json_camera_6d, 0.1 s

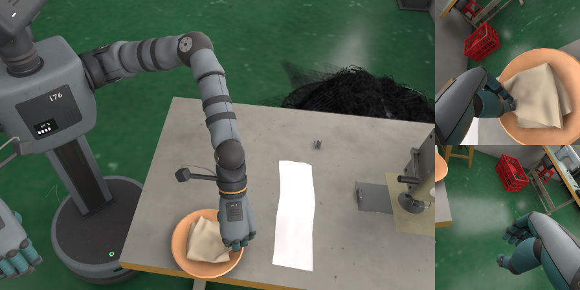R -357 204 656, -1 63 77, 60 62 -50, 28, tips 15 25 124, 21 68 125, 4 68 125, -12 68 122, -28 71 109. L 27 222 803, 2 60 80, -11 -79 60, 0, tips 14 -40 126, 16 -54 126, 6 -44 72, -10 -40 64, -21 -39 58. Camera 782, 1 -63 -77
{"right": {"position": [-0.357, 0.204, 0.656], "rotation": [0.801, -0.460, 0.383, 0.598, 0.622, -0.505], "gripper": 0.028, "thumb": [0.015, 0.025, 0.124], "index": [0.021, 0.068, 0.125], "middle": [0.004, 0.068, 0.125], "ring": [-0.012, 0.068, 0.122], "little": [-0.028, 0.071, 0.109]}, "left": {"position": [0.027, 0.222, 0.803], "rotation": [-0.993, 0.105, -0.051, -0.114, -0.794, 0.597], "gripper": 0.000, "thumb": [0.014, -0.040, 0.126], "index": [0.016, -0.054, 0.126], "middle": [0.006, -0.044, 0.072], "ring": [-0.010, -0.040, 0.064], "little": [-0.021, -0.039, 0.058]}}

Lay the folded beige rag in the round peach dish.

{"right": {"position": [-0.357, 0.204, 0.656], "rotation": [0.801, -0.459, 0.384, 0.599, 0.622, -0.504], "gripper": 0.028, "thumb": [0.015, 0.025, 0.124], "index": [0.021, 0.069, 0.125], "middle": [0.005, 0.069, 0.125], "ring": [-0.012, 0.068, 0.122], "little": [-0.028, 0.071, 0.109]}, "left": {"position": [0.026, 0.219, 0.801], "rotation": [-0.996, 0.077, -0.044, -0.088, -0.779, 0.621], "gripper": 0.000, "thumb": [0.016, -0.057, 0.120], "index": [0.019, -0.037, 0.120], "middle": [0.006, -0.044, 0.069], "ring": [-0.010, -0.040, 0.061], "little": [-0.020, -0.039, 0.055]}}
